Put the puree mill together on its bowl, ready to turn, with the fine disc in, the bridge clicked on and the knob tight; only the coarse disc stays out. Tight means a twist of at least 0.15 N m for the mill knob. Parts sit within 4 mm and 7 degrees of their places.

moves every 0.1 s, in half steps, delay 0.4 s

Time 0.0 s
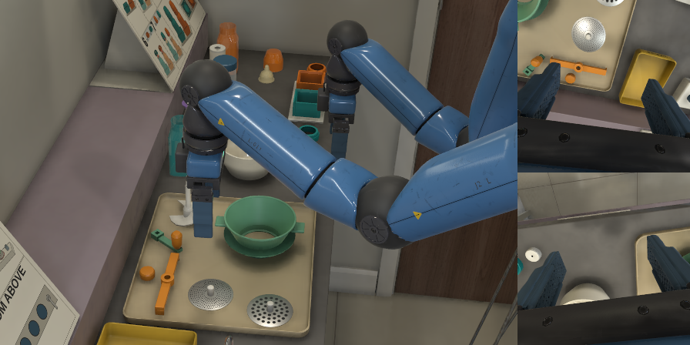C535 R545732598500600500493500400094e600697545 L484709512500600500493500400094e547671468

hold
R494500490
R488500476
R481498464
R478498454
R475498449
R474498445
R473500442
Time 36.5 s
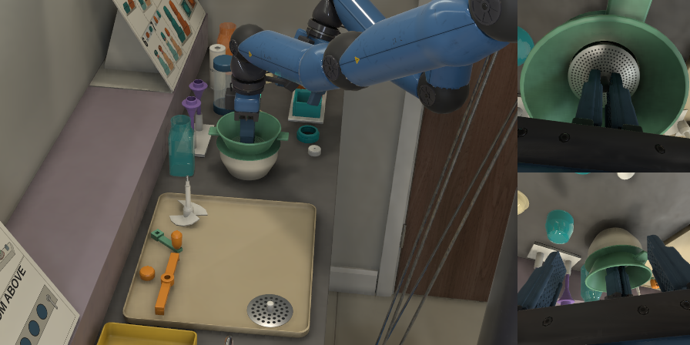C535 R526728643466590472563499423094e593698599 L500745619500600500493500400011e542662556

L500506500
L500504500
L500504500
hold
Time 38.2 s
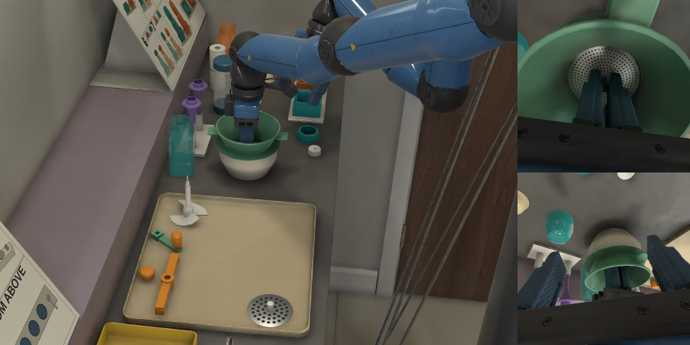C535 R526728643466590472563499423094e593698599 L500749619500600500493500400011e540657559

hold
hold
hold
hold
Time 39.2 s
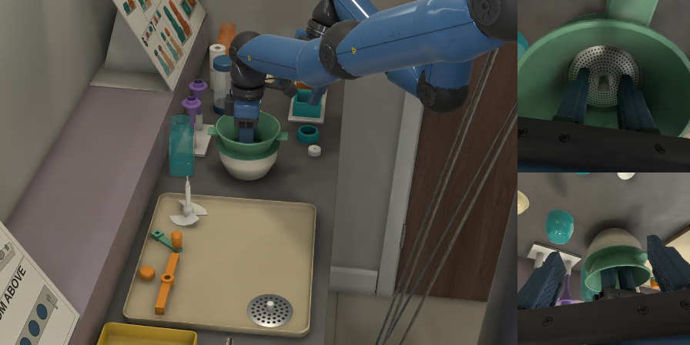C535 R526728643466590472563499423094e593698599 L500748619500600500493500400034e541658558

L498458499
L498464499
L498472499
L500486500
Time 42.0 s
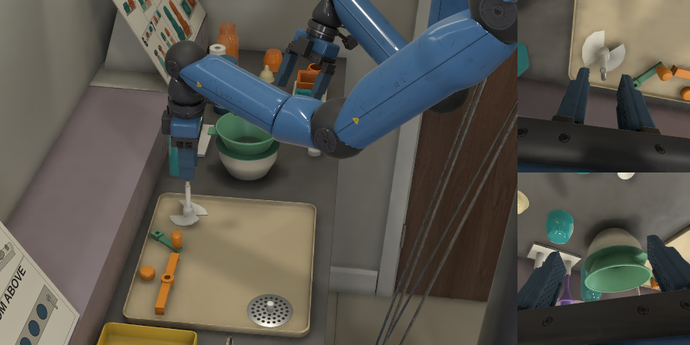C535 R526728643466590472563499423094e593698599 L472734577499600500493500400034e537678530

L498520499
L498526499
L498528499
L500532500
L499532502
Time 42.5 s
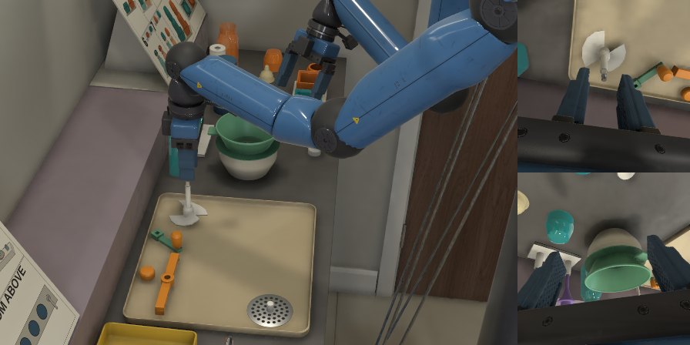C535 R526728643466590472563499423094e593698599 L472735577499600500493500400034e537678530

L499530502501500498500
L499528502
L500526500
L500520500
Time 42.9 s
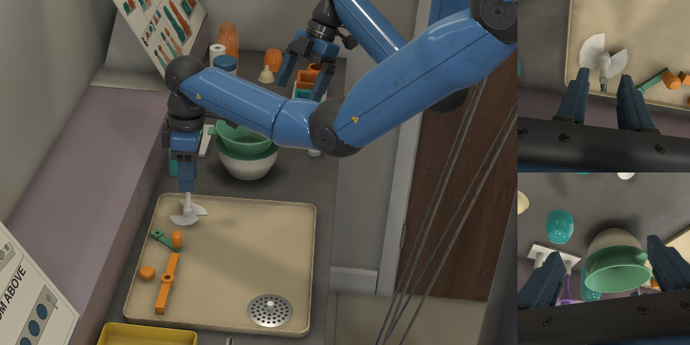C535 R526728643466590472563499423094e593698599 L472742577499600499493499400034e536677530

L500510500
hold
hold
L500500500500500500466
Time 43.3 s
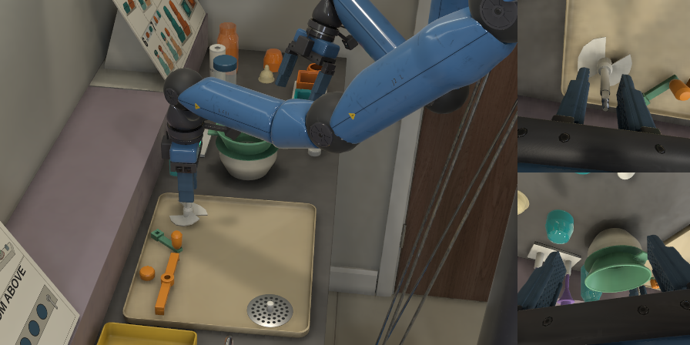C535 R526728643466590472563499423094e593698599 L472748577500600500493500400034e535676531

hold
hold
hold
hold
hold
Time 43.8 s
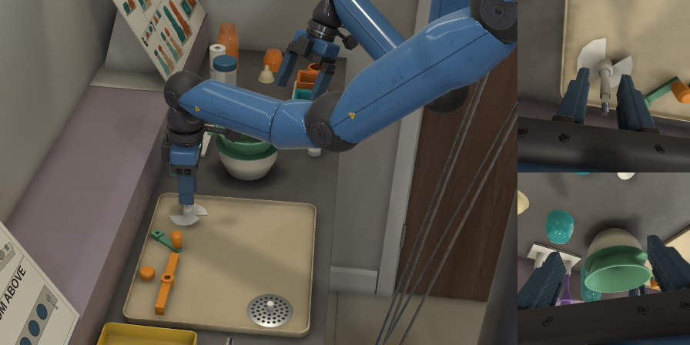C535 R526728643466590472563499423094e593698599 L472749577500600500493500400034e535676531

hold
hold
hold
hold
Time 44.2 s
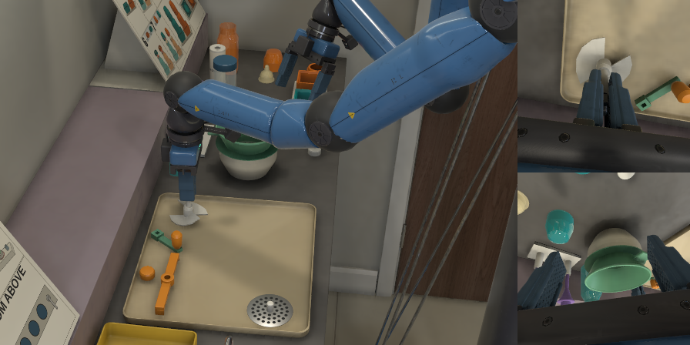C535 R526728643466590472563499423094e593698599 L471749577500600500493500400009e535676531

L502484501
L502470501
L504462501
L505460504
L505456504
L507454506
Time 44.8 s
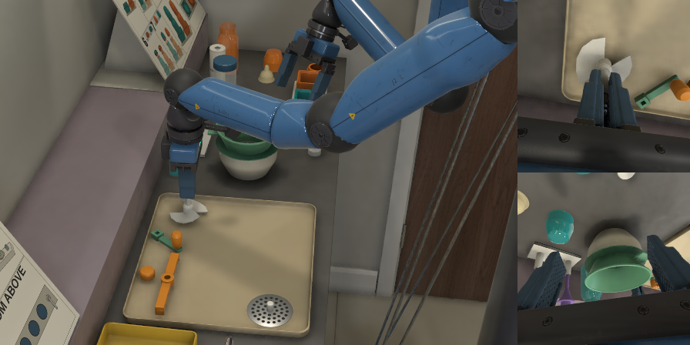C535 R526728643466590472563499423094e593698599 L472747578500600500493500400009e535676531

L509454507
L510456509
L514454518
L517452530
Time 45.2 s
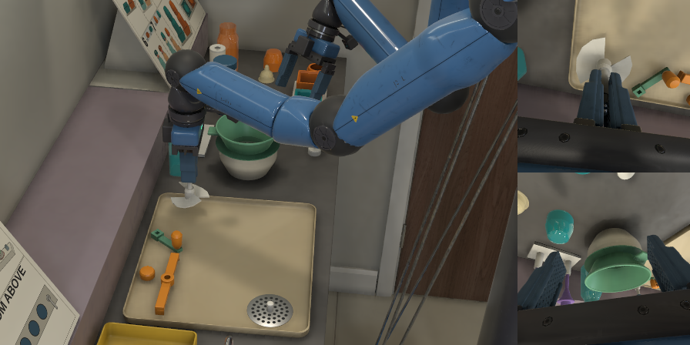C535 R526728643466590472563499423094e593698599 L473737578500600500493500400009e536677530

L521454537
L525460543
L533474547
L534484549
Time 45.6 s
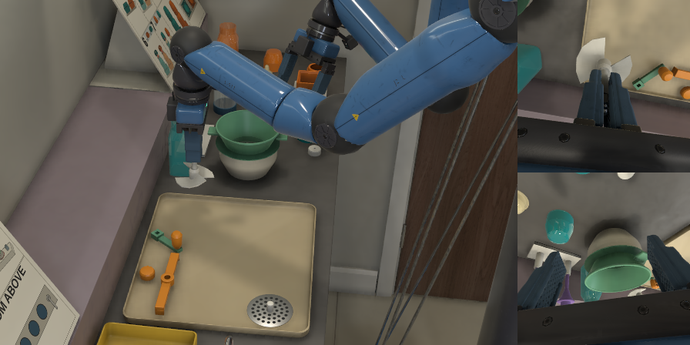C535 R526728643466590472563499423094e593698599 L475727582500600500493500400009e537677532

L536494550
L535498552
L534500555
L534498557
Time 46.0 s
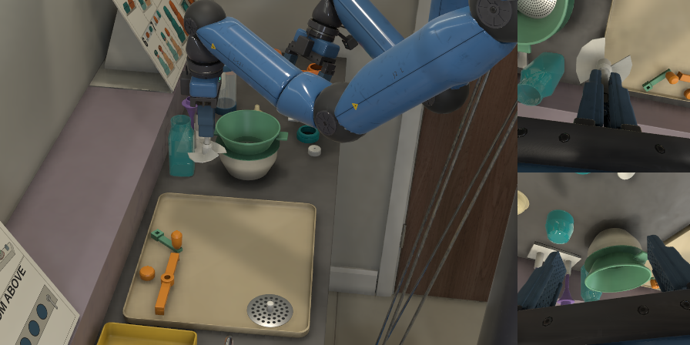C535 R526728643466590472563499423094e593698599 L481720591500600499493499400009e538675537

L533498551
L533496547
L532498542
L528502541
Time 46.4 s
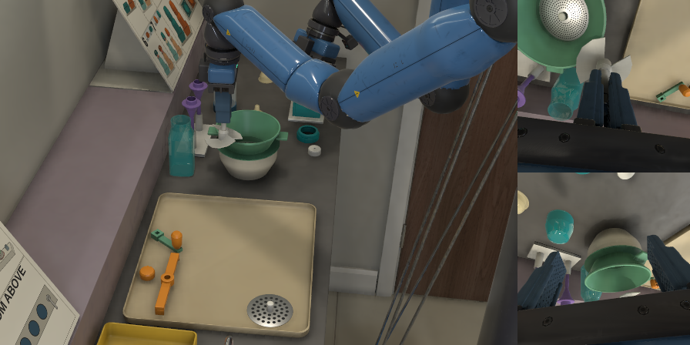C535 R526728643466590472563499423094e593698599 L489719603500600499493499400009e541672543

L525516538
L522528533
L512534518
L505536505
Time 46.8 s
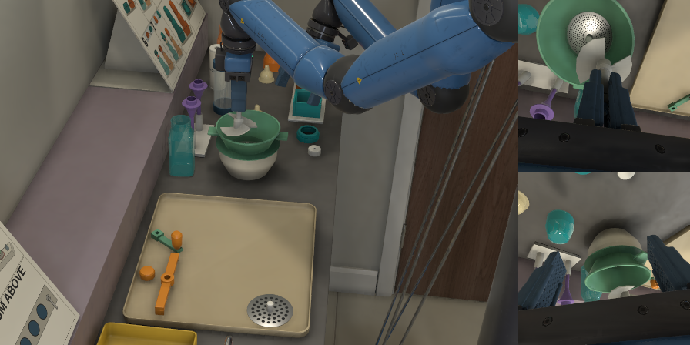C535 R526728643466590472563499423094e593698599 L496719614500600499493499400009e543669549

L502534501
L502530499
L502518499
hold
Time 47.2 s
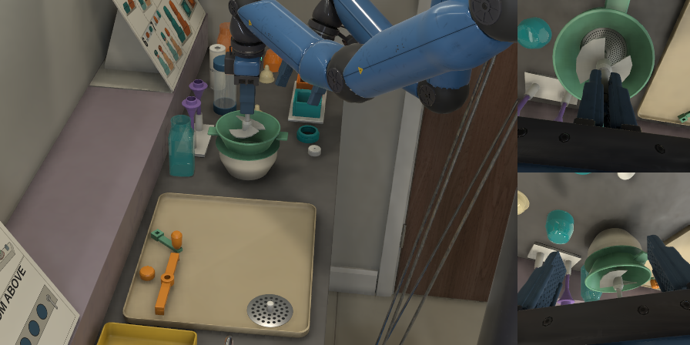C535 R526728643466590472563499423094e593698599 L500726619500600499493499400009e544666553

hold
hold
L498502499
L498506499
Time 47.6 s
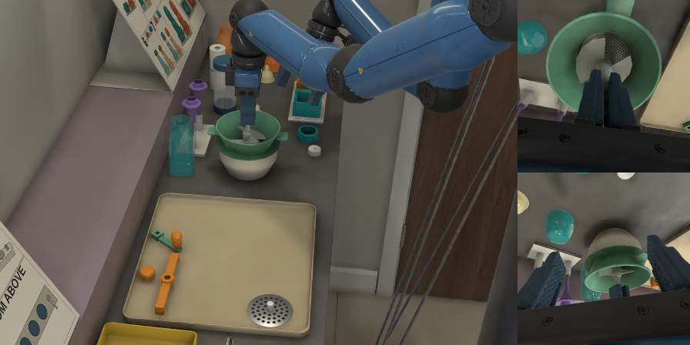C535 R526728643466590472563499423094e593698599 L500731619500600500493500400009e544666553

L498506499
L499506502
L499506502
L500504500
L500504500
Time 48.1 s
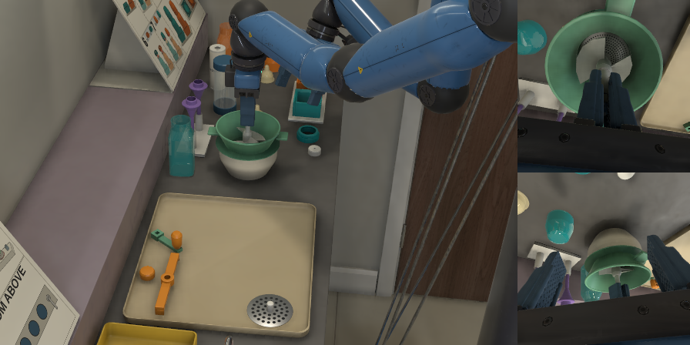C535 R526728643466590472563499423094e593698599 L500732619500600499493500400009e544666553

L500504500
L500504500
L500504500
L502506499
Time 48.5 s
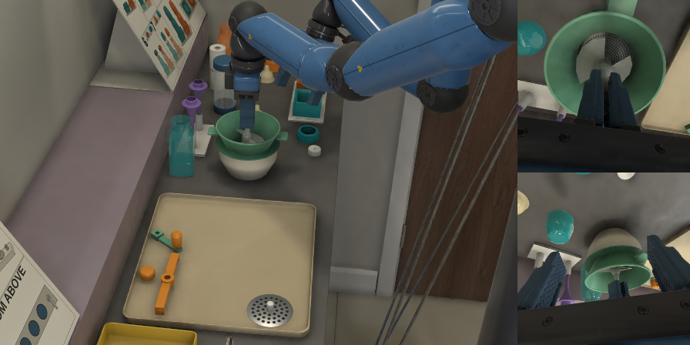C535 R526728643466590472563499423094e593698599 L500733620500600500493500400009e544665554

L500508500
L500508500
L500506500
L501506498
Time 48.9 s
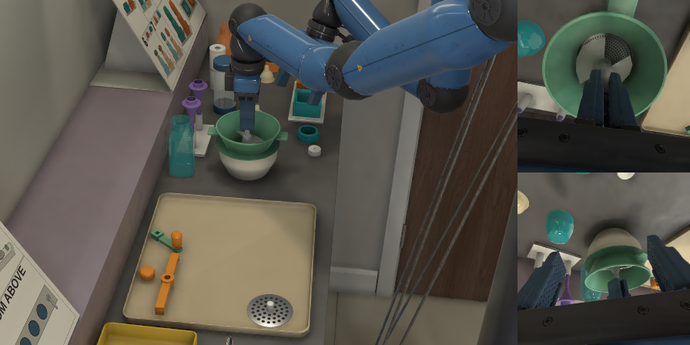C535 R526728643466590472563499423094e593698599 L500734620500600500493500400009e544665554

hold
L500502500
hold
L500502500
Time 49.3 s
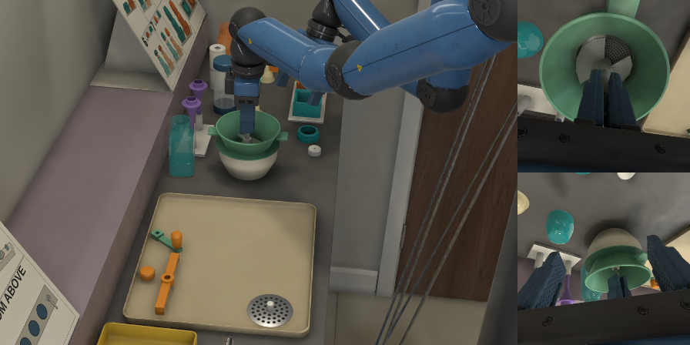C535 R526728643466590472563499423094e593698599 L500736619500600500493500400009e544665554

L500502500
L500502500
L502502501
L500504500
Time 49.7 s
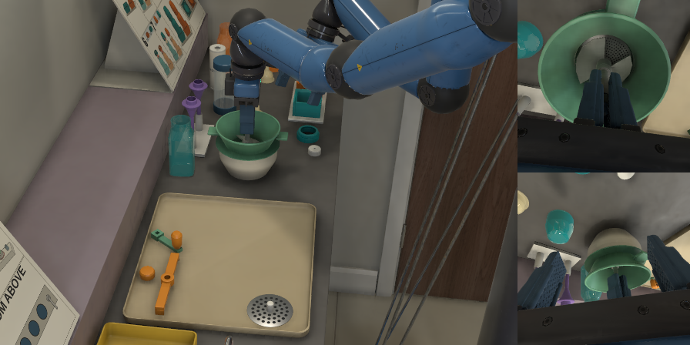C535 R526728643466590472563499423094e593698599 L500737619500600500493500400009e544665554

L500504500
hold
hold
L500502500500500500522
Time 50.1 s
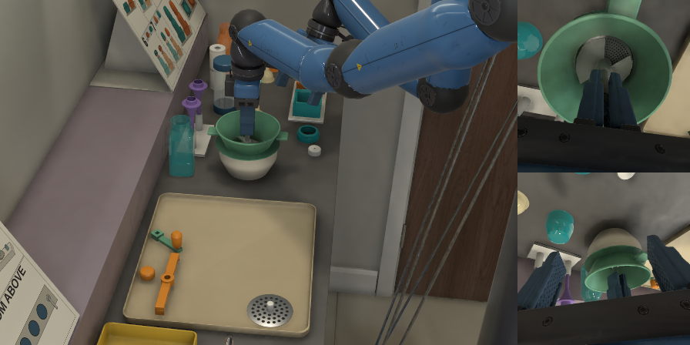C535 R526728643466590472563499423094e593698599 L500738620500600500493500400009e544665554

hold
hold
hold
hold
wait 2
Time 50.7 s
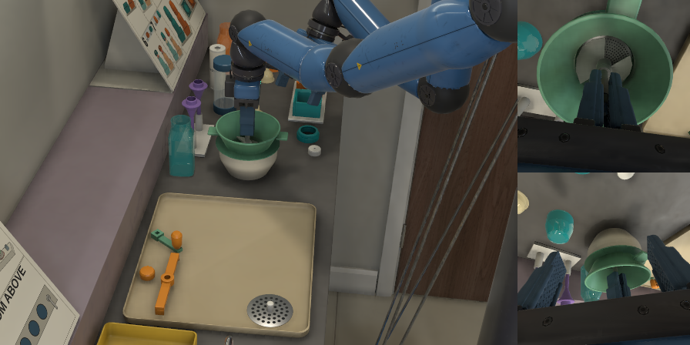C535 R526728643466590472563499423094e593698599 L500738620500600500493500400011e543664555

hold
L501490498
L500474500
L500458500
L499448498
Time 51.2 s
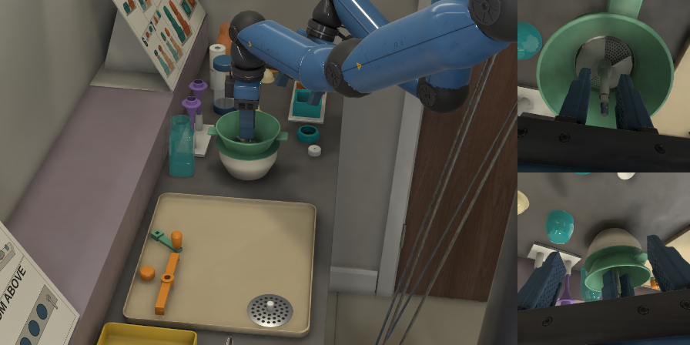C535 R526728643466590472563499423094e593698599 L500738620500600500493500400031e543664555

L501450498
L501456498
L502470499
L500488500
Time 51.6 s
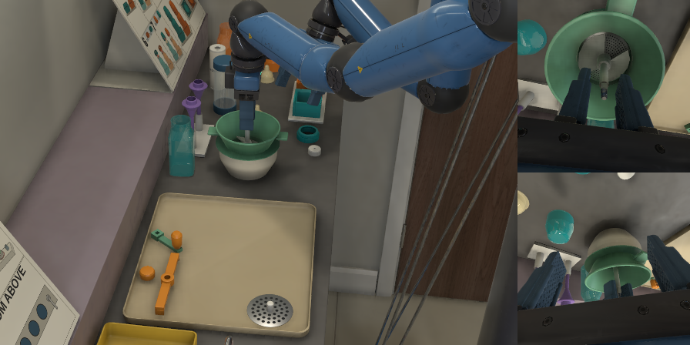C535 R526728643466590472563499423094e593698599 L500731620500600500493500400031e544666554

L500498500
hold
hold
L496500484500506500500
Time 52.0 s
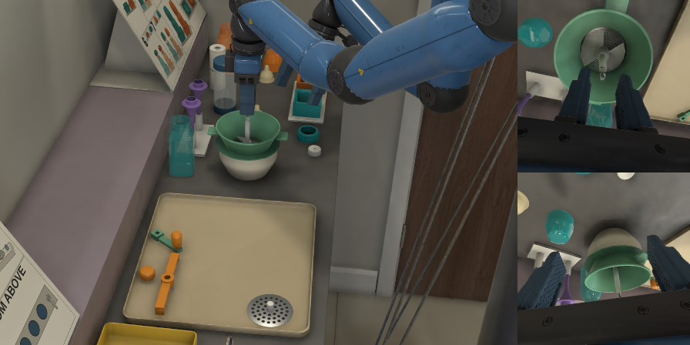C535 R526728643466590472563499423094e593698599 L500723619500600500493500400031e544667553

L490500470500512500500
L484500460500518500500
L481500455500520500500
L480500453500522500500
L481502449500524500500
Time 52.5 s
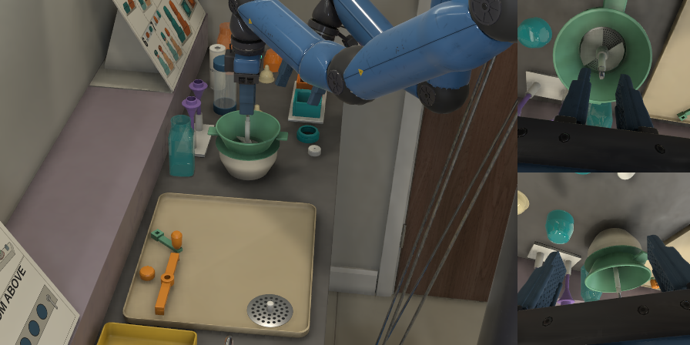C535 R526728643466590472563499423094e593698599 L500723618500600500491500400031e544667552

L480502446500524500500
L477502442500526500500
L478502438499528502500
L479502434499528502500
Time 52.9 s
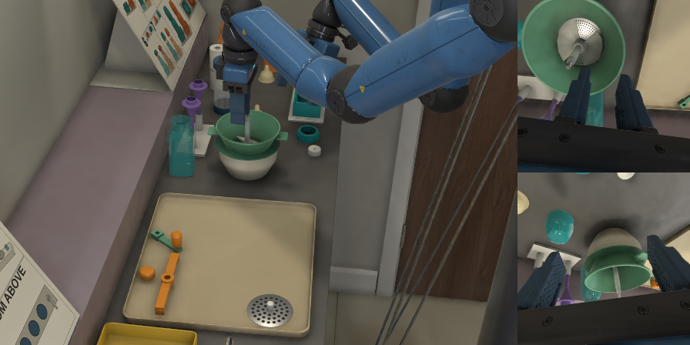C535 R526728643466590472563499423094e593698599 L496723608500600500476500403031e544673546

L477504433500530500500
L477506433498530499500
L475506433498532499500
L475506435500532500500
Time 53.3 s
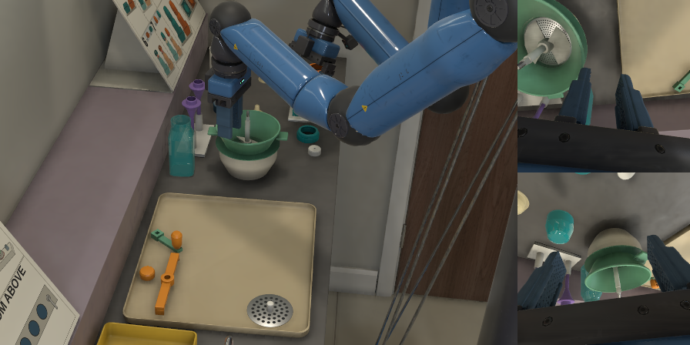C535 R526728643466590472563499423094e593698599 L491724595500600500457500410031e544678537

L475508435500532500500
L475510435500534500500
L475512433498536499500
L473514432498536501500
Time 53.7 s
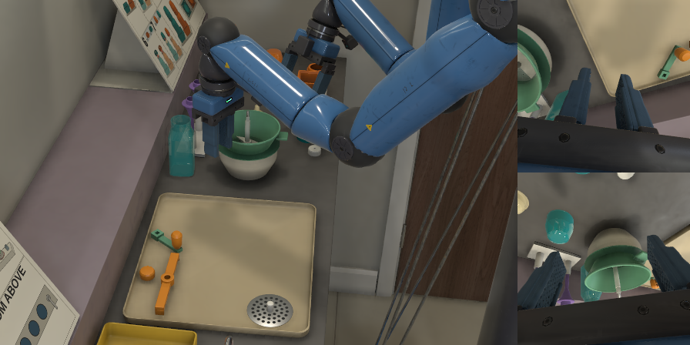C535 R526728643466590472563499423094e593698599 L485725580500600500437500422031e544682529

L473518432499534502500
L475520433500534500500
L477522435500534500500
L476522437500534500500
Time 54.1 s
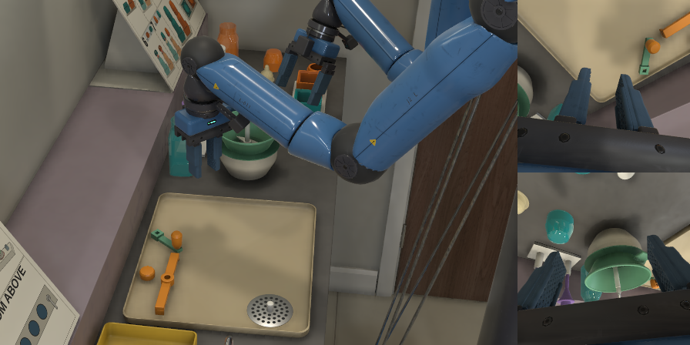C535 R526728643466590472563499423094e593698599 L479727566500600500419500442031e544685522

L478524440498532499500
L480526445498528501500
L485526452499526502500
L486528454500524500500
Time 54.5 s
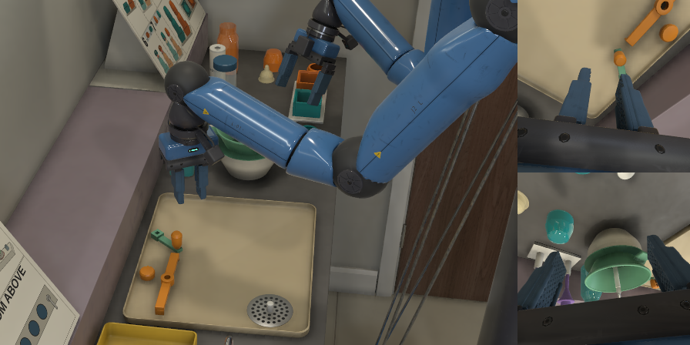C535 R526728643466590472563499423094e593698599 L474732551500600501406500465031e544687515

L489528459500522500500
L489528464499520502500
L491532466499516502500
L492534471500512500500
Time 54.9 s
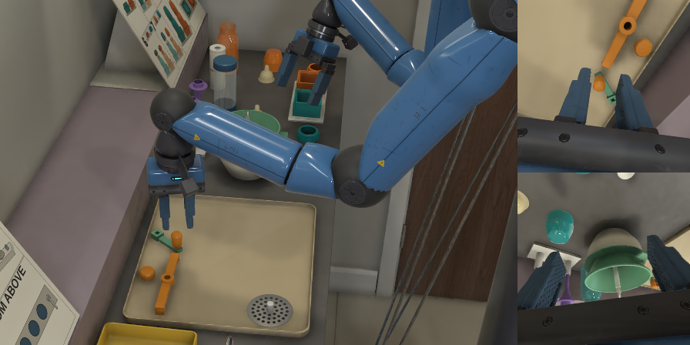C535 R526728643466590472563499423094e593698599 L469737538500600500401500488031e544688511

L494534476500512500500
L495530480500510500500
L499518487
L499504498
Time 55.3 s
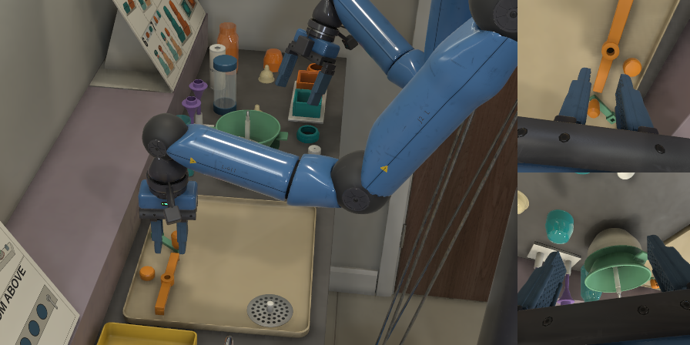C535 R526728643466590472563499423094e593698599 L467744530500600500400500503031e543688507

L500500500499500502500
hold
hold
L500506500
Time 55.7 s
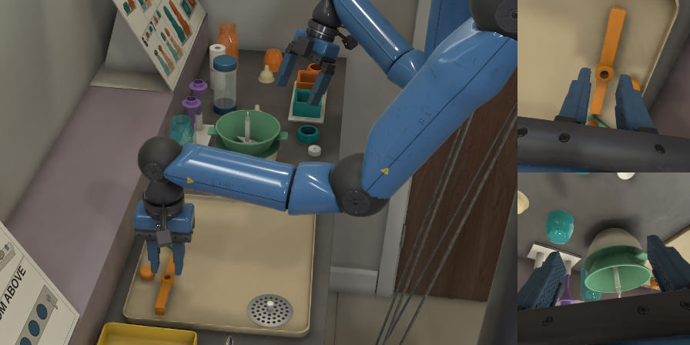C535 R526728643466590472563499423094e593698599 L466751526500600500400500510031e543688506

L500514500
L500520500
L500522500
L500522500
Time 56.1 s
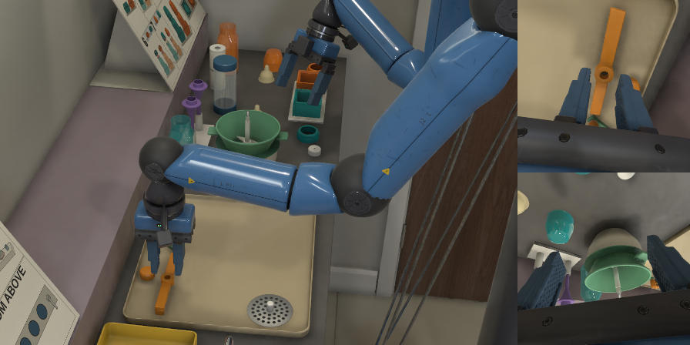C535 R526728643466590472563499423094e593698599 L466751526499600500400499510031e543688506

L500520500
L500518500
L501514498
L500508500
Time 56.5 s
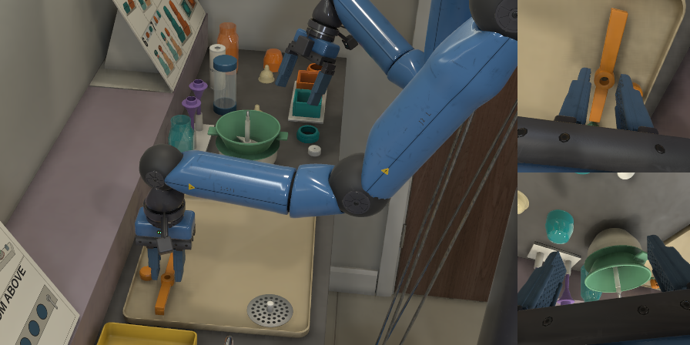C535 R526728643466590472563499423094e593698599 L466755526500600500400500510031e543688506

hold
hold
hold
L501500498500500500469
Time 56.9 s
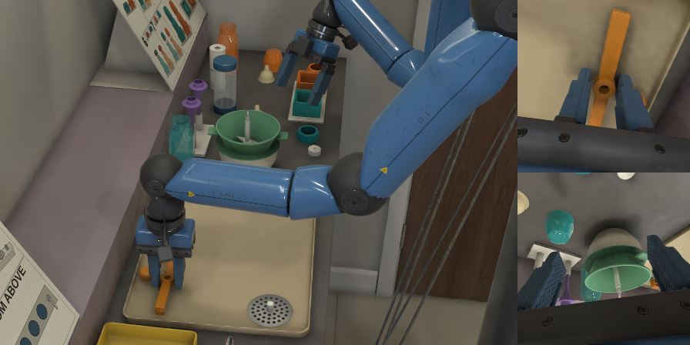C535 R526728643466590472563499423094e593698599 L465759525499600500400499510031e542688506

hold
hold
hold
hold
hold
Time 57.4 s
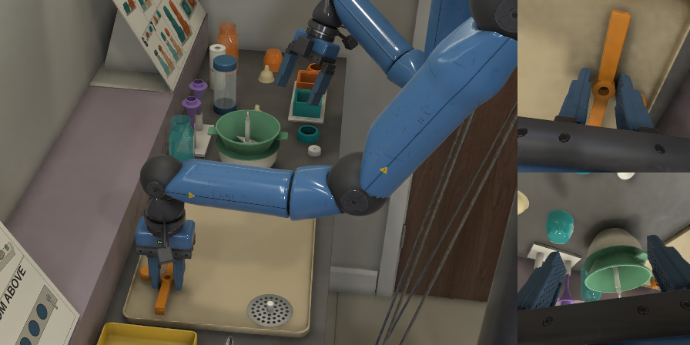C535 R526728643466590472563499423094e593698599 L465759525499600500400499510031e542688506

hold
hold
hold
hold
L502482501
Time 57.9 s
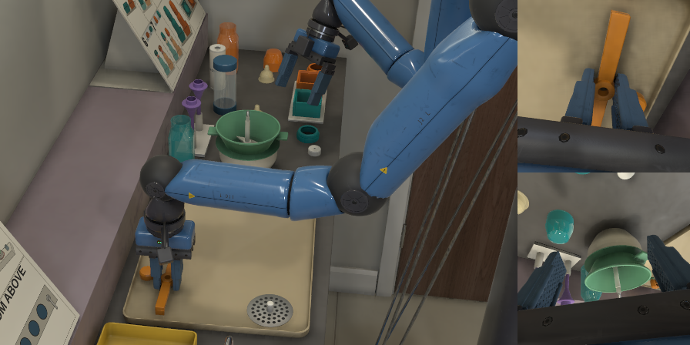C535 R526728643466590472563499423094e593698599 L465759525499600500400499510023e542688506

L501462502
L501454504
L503454505
L504458507
L504462509
L508462517
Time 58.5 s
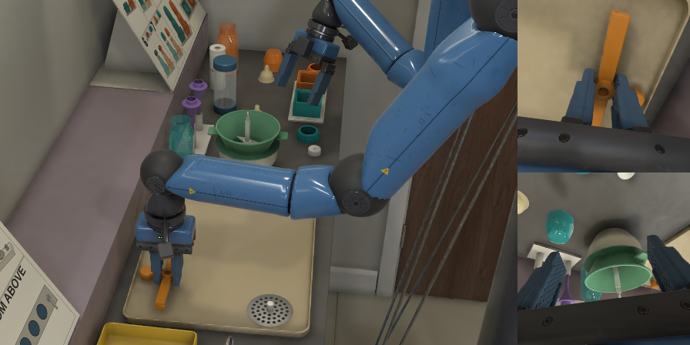C535 R526728643466590472563499423094e593698599 L466755526499600500400499510023e543688506

L512462524
L515462533
L519464543
L523464552
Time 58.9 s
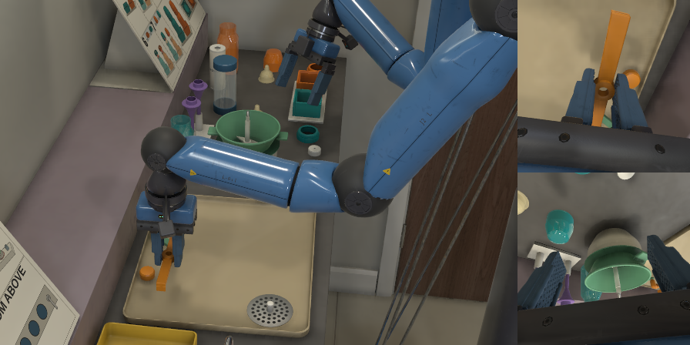C535 R526728643466590472563499423094e593698599 L466746527499600500400499510023e544689506

L524464561
L524466569
L526468576
L530470579
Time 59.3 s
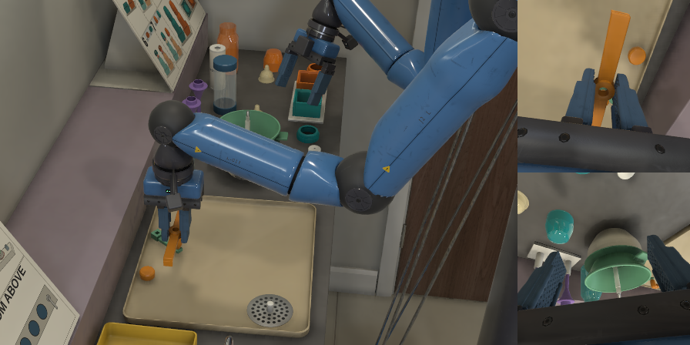C535 R526728643466590472563499423094e593698599 L470737534499600500400499509023e545689509

L532474578
L532478578
L530478577
L527482572
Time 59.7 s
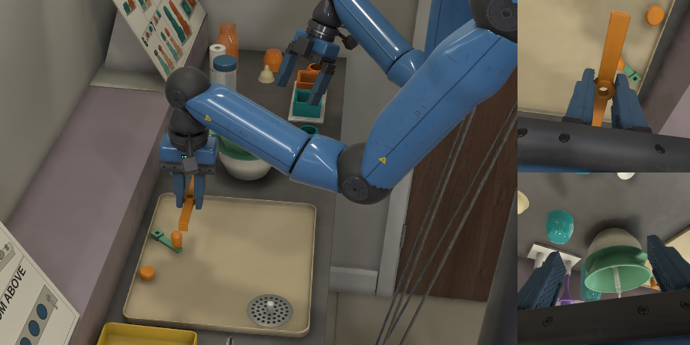C535 R526728643466590472563499423094e593698599 L475730550499600500400499510023e546688515

L527488568
L527490568
L527492568
L526492570
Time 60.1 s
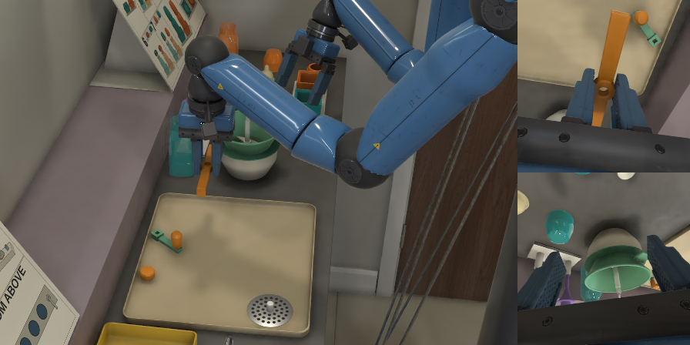C535 R526728643466590472563499423094e593698599 L482725567499600500400499509023e546686522

L526494570
L523494565
L520492562
L519494557
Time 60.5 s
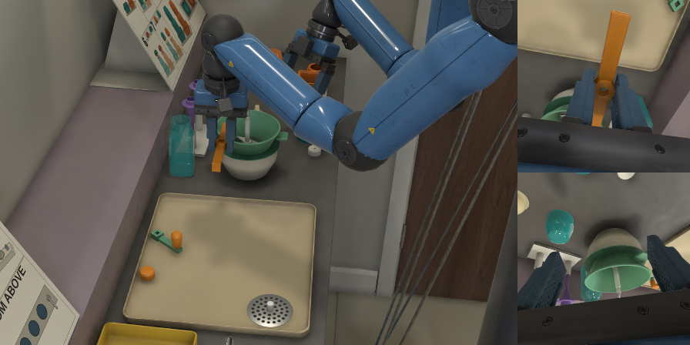C535 R526728643466590472563499423094e593698599 L488722583499600500400499509023e546683530

L519496557
L518498555
L514500552
L514504547
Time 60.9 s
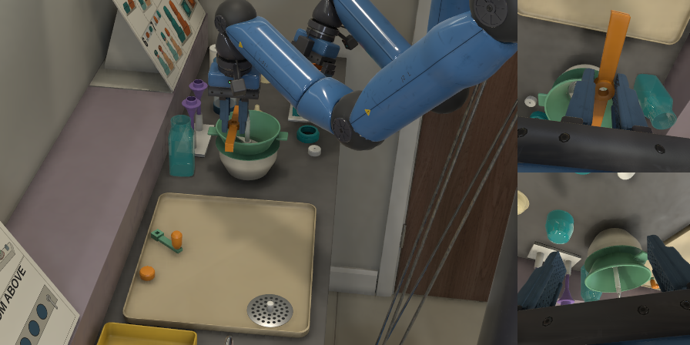C535 R526728643466590472563499423094e593698599 L494721597499600500400499509023e546678539

L511510543
L511514536
L508512529
L505506518
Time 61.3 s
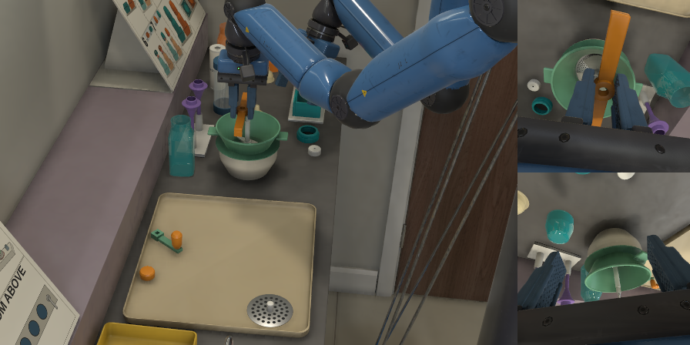C535 R526728643466590472563499423094e593698599 L498721610499600500400500509023e545673546

hold
hold
hold
hold
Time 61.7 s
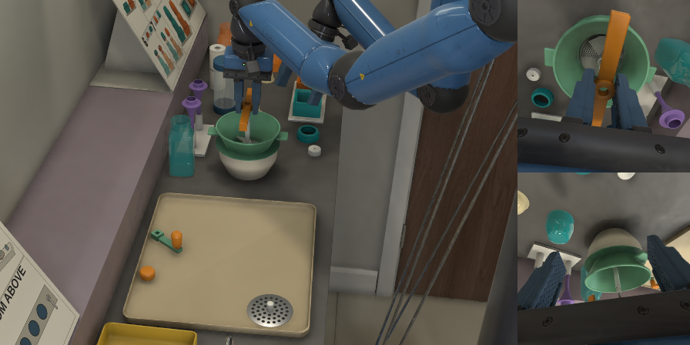C535 R526728643466590472563499423094e593698599 L500724618499600500400499509023e545668552

hold
L500502500
L500506500
L499508502
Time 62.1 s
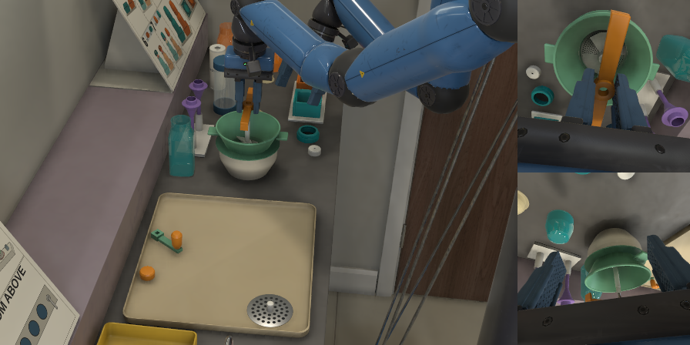C535 R526728643466590472563499423094e593698599 L500724619499600500400499510023e545667552

L499508502
L500506500
L502508499
L502508499
